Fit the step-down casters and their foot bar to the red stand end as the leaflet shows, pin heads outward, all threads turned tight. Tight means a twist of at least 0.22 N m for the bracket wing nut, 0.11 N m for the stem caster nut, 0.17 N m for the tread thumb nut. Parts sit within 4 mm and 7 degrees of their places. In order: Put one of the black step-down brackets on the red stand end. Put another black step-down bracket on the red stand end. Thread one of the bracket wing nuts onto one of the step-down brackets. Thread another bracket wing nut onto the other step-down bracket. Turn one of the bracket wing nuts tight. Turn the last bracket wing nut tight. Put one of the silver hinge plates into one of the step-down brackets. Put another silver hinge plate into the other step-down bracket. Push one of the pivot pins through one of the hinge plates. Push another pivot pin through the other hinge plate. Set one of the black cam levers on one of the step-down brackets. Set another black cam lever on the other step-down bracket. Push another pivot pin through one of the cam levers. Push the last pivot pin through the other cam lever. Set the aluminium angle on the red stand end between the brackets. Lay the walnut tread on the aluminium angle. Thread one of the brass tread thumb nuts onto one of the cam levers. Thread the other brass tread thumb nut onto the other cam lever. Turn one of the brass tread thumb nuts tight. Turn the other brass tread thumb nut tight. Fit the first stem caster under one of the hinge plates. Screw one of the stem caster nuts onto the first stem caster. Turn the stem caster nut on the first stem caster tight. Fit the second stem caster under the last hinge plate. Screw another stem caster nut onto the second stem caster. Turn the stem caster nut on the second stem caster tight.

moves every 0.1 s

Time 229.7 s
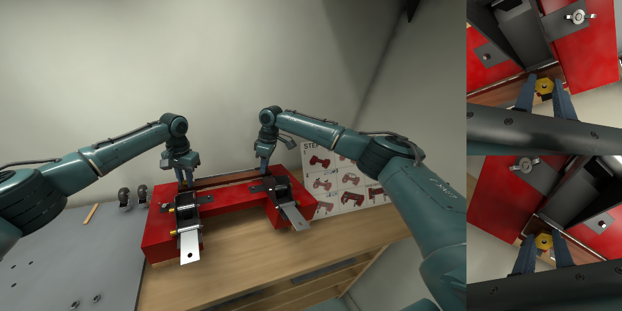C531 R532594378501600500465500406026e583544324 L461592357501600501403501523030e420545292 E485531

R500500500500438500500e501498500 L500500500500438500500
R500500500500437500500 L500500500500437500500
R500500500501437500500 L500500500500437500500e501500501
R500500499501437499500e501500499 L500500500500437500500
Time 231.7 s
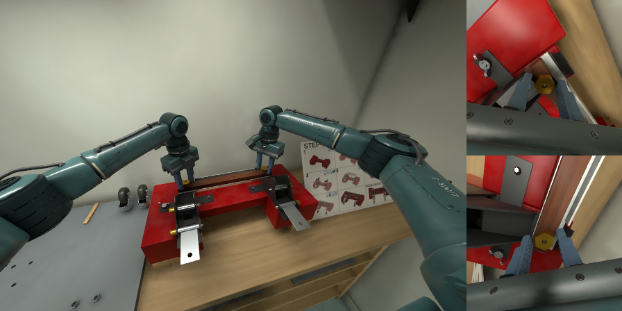C531 R532594378500600500417501555037e584543324 L461592357501600500544499590037e421548293 E485531

R500500500501437499500e500499500 L500500500500437500500e500501500
R500500500500445500463 L500500500500445500463
R500500500500487500500 L500500500500487500500
R500500500500533500500 L501500500500533500500
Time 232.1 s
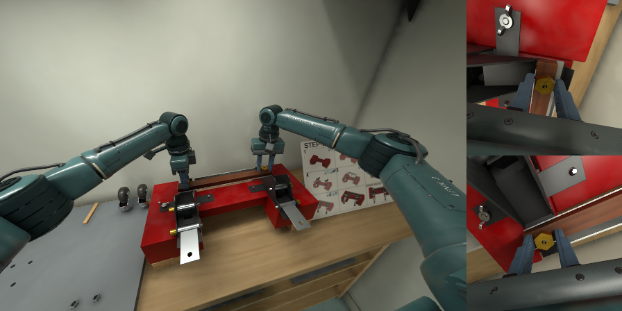C531 R532594378501600500400501496028e584543324 L461591357501600500482500598027e421548293 E485531

R500500500500557500500e501499499 L500500500500558500500
R500500500500562501500 L500500500500563500500
R500500500500563501500 L500500500500563500500
R500500500499563501500e500499500 L500500500500562500500e500501500
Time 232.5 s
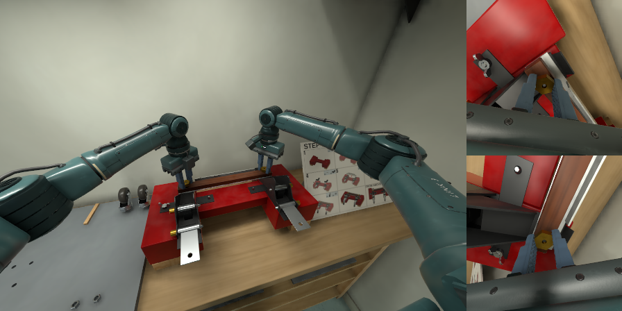C531 R532594378501600500430501572025e584544324 L461592357501600500562499578025e421549293 E485531

R500500500499564501500 L500500500500563501500e499494500
R500500500500563501500 L500500500500563501500
R500500500500563501500 L500500500500563500500
R500500500500563501500e500499500 L500500500500563500500
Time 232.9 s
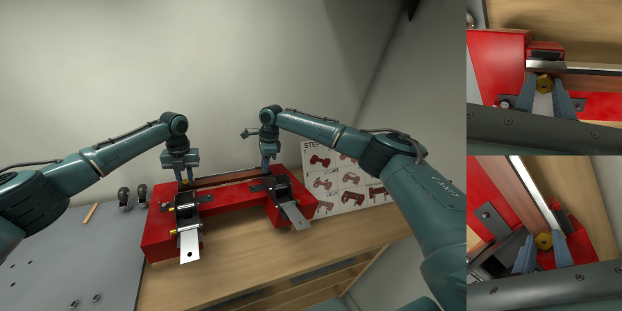C531 R532594378501600500513500599024e584543324 L461591357501600500600499500025e421546292 E485531

R500500500500563501500 L500500500500563500500
R500500500500563501500 L500500500500563501500
R500500500500564501500 L501500500500563501500e500495500
R500500500500563501500e499499501 L501500500500563500500
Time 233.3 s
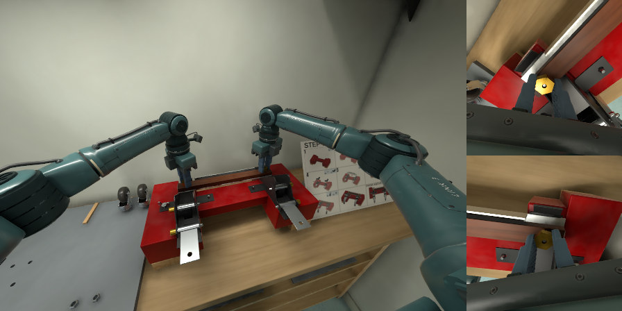C531 R532593378501600500586499551024e584543324 L461591357501600500563500422025e421545293 E485531

R500500500499563501500 L500500500500563500500
R500500500499563501500 L500500499500563500500
R500500500500563501500e500498500 L500500499500562500500
R500500500500562501500 L500500499500561500500
